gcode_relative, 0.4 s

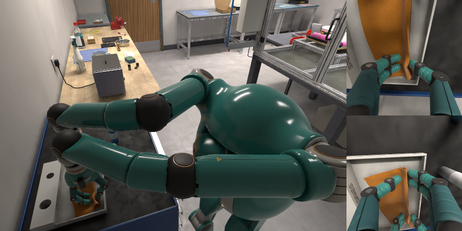R 475 -283 24, -11 2 -99, -97 20 11, 14, tips 0 -15 144, 12 16 146, -12 16 146. L 501 -147 23, -2 0 -100, -98 20 1, 15, tips 0 17 145, 12 -15 146, -12 -15 146. Base. Camera 472 309 619, -42 -69 -60, -85 53 -1

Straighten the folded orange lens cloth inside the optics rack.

T1 G91 G1 X-0.6 Y0.5 Z1.4 A0.0 B0.0 C0.0 S10.8
T1 M100 (thumb) 0.0 10.0 -3.2
T1 M100 (index) 0.0 -2.7 -1.8
T1 M100 (middle) 0.0 -2.5 -1.6
T2 G91 G1 X-0.9 Y0.4 Z1.8 A0.0 B0.0 C0.0 S10.9
T2 M100 (thumb) 0.0 -3.6 -0.8
T2 M100 (index) 0.0 1.8 -0.9
T2 M100 (middle) 0.0 1.8 -0.9
